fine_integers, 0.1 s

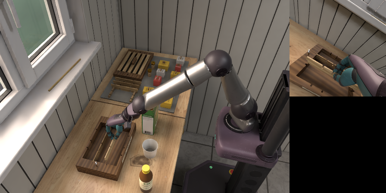R 620 239 111, 4 16 -99, 100 2 4, 0, tips 15 40 124, 23 54 125, 6 54 125, -10 42 56, -22 42 51. Base. Camera 284 886 1052, 20 -70 -69, -96 -27 -1
61973,23881,11057,-21275,-21826,-2192,0,1524,3958,12388,2323,5383,12494,596,5364,12539,-1045,4212,5599,-2193,4158,5142,0,0,0

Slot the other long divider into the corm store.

61688,23963,9458,-21471,-21929,-2270,0,1632,5354,11912,2243,4786,12290,549,4654,12189,-1066,4238,5564,-2121,4073,5217,-2,-11,0
